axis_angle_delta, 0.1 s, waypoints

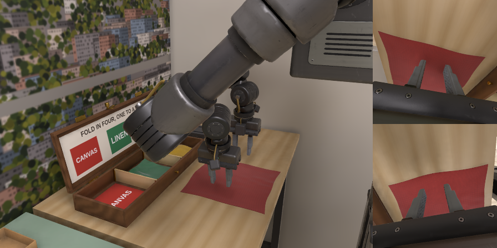R 327 -229 66, 0 -5 -100, -100 -3 0, 38. L 322 -5 66, 1 -24 -97, 100 3 0, 38. Base. Camera 42 770 553, 42 -83 -35, -89 -45 -1

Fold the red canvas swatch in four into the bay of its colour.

right position: -0.3 -0.4 -4.1; rotation: 1.00 0.01 -0.08 10.1
left position: -0.1 -0.1 -4.0; rotation: 0.99 0.04 -0.16 4.6
base: 0.0 0.0 0.1
